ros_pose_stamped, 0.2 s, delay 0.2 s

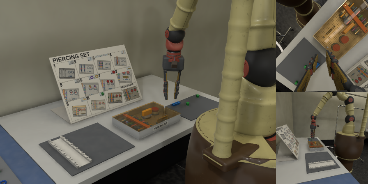R 519 -106 93, 0 1 -100, 57 82 1, 30. Base. Camera -428 726 605, 77 -52 -37, -56 -83 2
pose: {position: {x: 0.5189, y: -0.1056, z: 0.0931}, orientation: {x: -0.299, y: -0.954, z: -0.005, w: 0.002}}
gripper: {position: 0.0296}
base: {forward: 0.0000, left: 0.0000, turn_left: 0.000}

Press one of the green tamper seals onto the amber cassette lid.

pose: {position: {x: 0.5305, y: -0.1908, z: 0.0914}, orientation: {x: -0.068, y: -0.998, z: -0.002, w: -0.001}}
